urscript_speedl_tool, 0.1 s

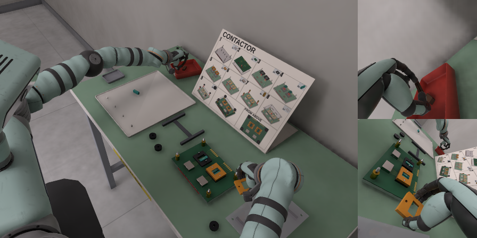R 193 708 442, 0 100 0, -28 0 96, 38, tips 12 14 104, 17 64 105, 4 65 106. L 21 734 1109, 32 88 35, -60 48 -65, 14, tips 14 -21 91, 14 -57 92, 5 -38 53. Base. Camera 1647, 0 70 71, 100 0 0

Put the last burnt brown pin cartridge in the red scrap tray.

speedl(in_tool([0.000, 0.000, 0.000, 0.00, 0.00, 0.00]), a=5) # right
rq_move(182) # right
set_thumb([0.000, 0.000, 0.000]) # right
set_index([0.000, 0.000, 0.000]) # right
set_middle([0.000, 0.000, 0.000]) # right
speedl(in_tool([0.001, 0.011, 0.030, 0.00, 0.00, 0.00]), a=5) # left
rq_move(254) # left
set_thumb([0.000, 0.000, 0.000]) # left
set_index([0.000, 0.000, 0.000]) # left
set_middle([0.000, 0.000, 0.000]) # left
set_base([0.000, 0.000, 0.00])
